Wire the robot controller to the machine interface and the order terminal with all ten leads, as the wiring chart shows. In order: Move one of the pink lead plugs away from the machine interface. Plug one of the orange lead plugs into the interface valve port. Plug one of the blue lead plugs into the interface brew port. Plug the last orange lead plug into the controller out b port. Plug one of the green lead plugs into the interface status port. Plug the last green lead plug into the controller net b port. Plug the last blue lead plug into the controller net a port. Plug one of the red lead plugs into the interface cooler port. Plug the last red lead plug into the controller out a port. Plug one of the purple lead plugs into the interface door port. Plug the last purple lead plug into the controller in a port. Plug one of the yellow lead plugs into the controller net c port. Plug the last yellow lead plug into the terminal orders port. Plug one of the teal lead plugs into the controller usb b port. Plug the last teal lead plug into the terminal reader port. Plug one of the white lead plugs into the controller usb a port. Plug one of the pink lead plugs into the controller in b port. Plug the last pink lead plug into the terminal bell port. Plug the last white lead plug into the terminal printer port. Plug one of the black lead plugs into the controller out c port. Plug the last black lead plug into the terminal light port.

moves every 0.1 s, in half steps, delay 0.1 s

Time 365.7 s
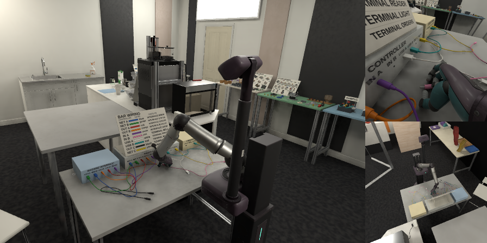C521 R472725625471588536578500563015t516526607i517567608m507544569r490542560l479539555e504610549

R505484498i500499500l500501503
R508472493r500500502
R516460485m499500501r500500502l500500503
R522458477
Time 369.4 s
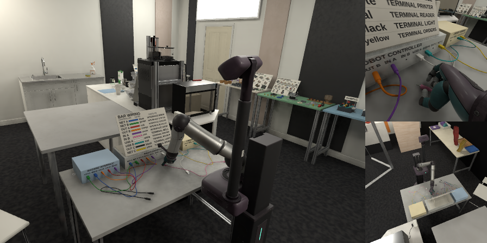C521 R473723623456588517535500594013t517527607i517566608m507544574r490540566l479539560e502608537

R504516500
hold
hold
hold
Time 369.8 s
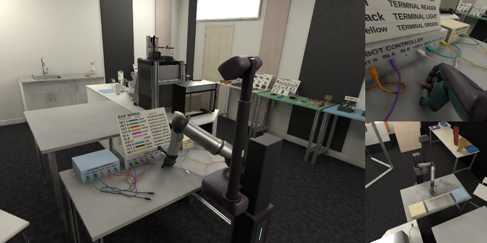C521 R473725623456588517535500594012t517528606i517566608m507544574r490540566l479539560e502609539

Rt500505500i500495500
hold
R503498499i501495500
Ri501495500
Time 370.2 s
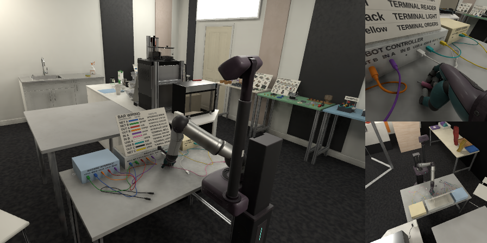C521 R473726623456588517535500594007t518531606i518562608m507544574r490540566l479539560e502609539

R502500501t500501500i501495500
R502500501t500501500i500495500
Rt500503500i500495500
Rt500501499i500497498
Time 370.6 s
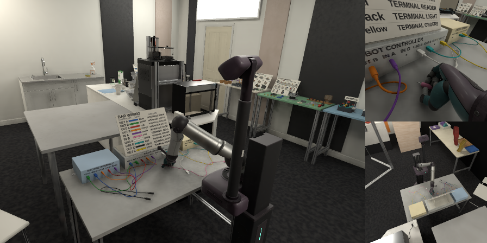C521 R473726623456588517535500594003t518533606i518557608m507544574r490540566l479539560e502609539

Rt501508496i502492495m500500498r500500498l500500498
Rt502513492i503488491m500500497r500500497
Rt501511494i502490494m500500497l501500497
Rt501505497i501495497m500500497r500500497
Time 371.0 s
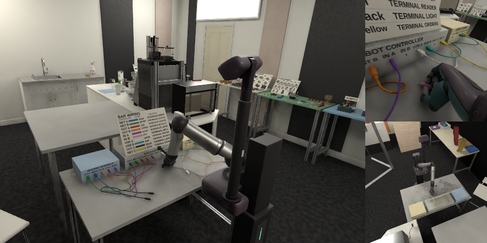C521 R473726623456588517535500594000t518535605i519556607m507544572r490540564l478540558e502609539

Rt500505498m500500497r500500497l501501498
R503496499m500500497l500500498
R503492499m500500497r500500497l500500498
R503486499
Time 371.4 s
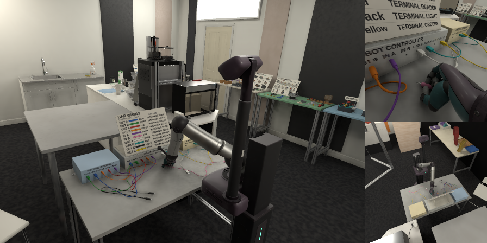C521 R473726623456588517535500594000t518535606i519556607m507544568r490540561l479540555e502609538

R503480499m500500497r500501497l500501498
R501474498
R500470500m500500497r500501498l500501498
R501470503
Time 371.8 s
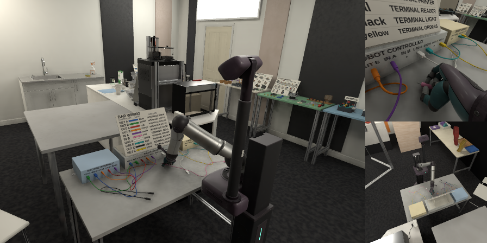C521 R473722623456588517535500594000t518535606i519556607m507544565r490541558l478541553e502607535

R502476501
R502484501m500501499r500501499l500501499
hold
hold
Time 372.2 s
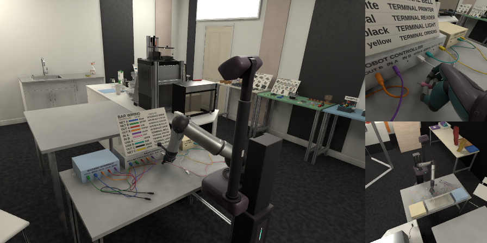C521 R472718623456588517535500594001t518535606i519556607m507544563r490542557l478542552e502607532

Rr499501499
hold
hold
R512500499498506499500
R510492498498510499500
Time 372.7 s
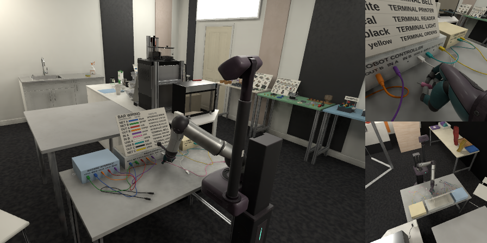C521 R473718623456588517536500593001t518535606i519556607m507545563r489543556l478542551e501608531

R501480498497518501500
R494470499497524501500
R493470501497532501500
R495474506497538501500t501506496i501493496
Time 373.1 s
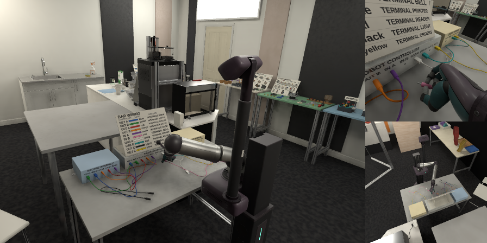C521 R472715623459589521548502588001t518535606i519556607m507545563r489543556l478542551e494631508

R497482512495542502500t501508495i502491495
R493484515495542502500t501510494i502490494
R492488518495542502500t501511494i502489493
R487492523497540503500t501513493i502487492
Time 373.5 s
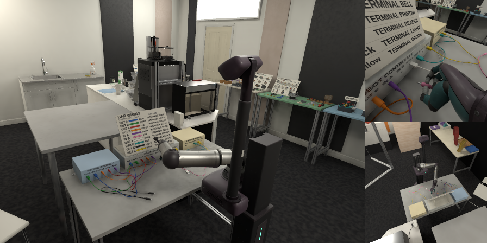C521 R471712625464589528569505572001t518535605i519556607m507545563r489543556l478542551e492645505

R479506532497532503500i502486491
R471516539497522501500t502516492i502484491e492546556
R472522538497512501500t501514493i502486492
R480520528t502516491i503484490
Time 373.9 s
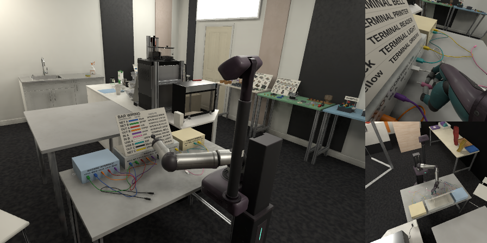C521 R466714632469589532580506560000t518535606i519556608m507545563r489543556l478542551e491653514

R491512514
Rt501512494i502488493m500500499
R502500501t500507497i501492496r500501499l500500499
Rt501507497
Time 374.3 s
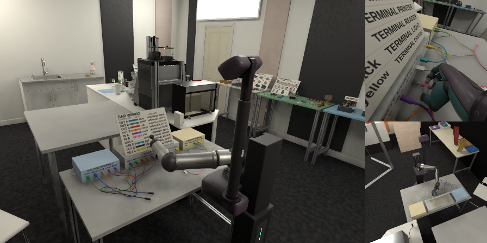C521 R465716634468589532580507560000t518535606i519556608m507545562r489543556l478542551e491655516

hold
Rt501507496l501500500
R502498501
R497496507
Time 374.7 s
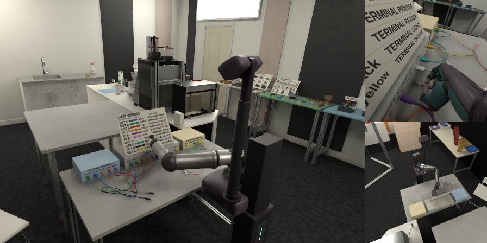C521 R465716634468589532580507560001t518535606i519555608m507545562r490543555l478542550e491655516

R493496515499498497500
R492496518497498497500
R490498517
R491498515
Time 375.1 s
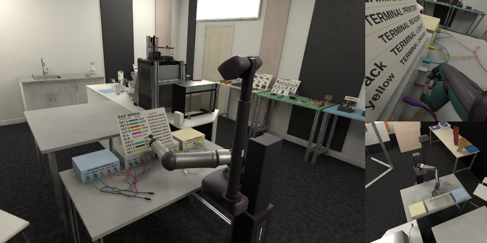C521 R463716636470590530579506560001t518534606i519555608m507545562r490543555l478542550e490654520

R490498511
R493498510
R493500510
R496500509
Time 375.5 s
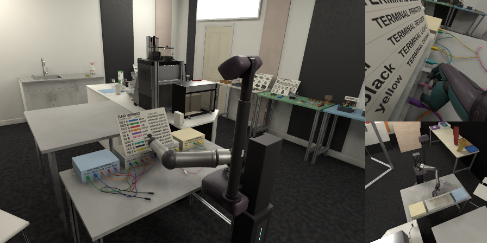C521 R461716638470590530580506560001t518535606i519555608m507545562r490543555l478542550e490655523

Rt501508496i502492495r500500501
Rt501510495i502490494
Rt502511494i503489493
Rt502513493i503487492
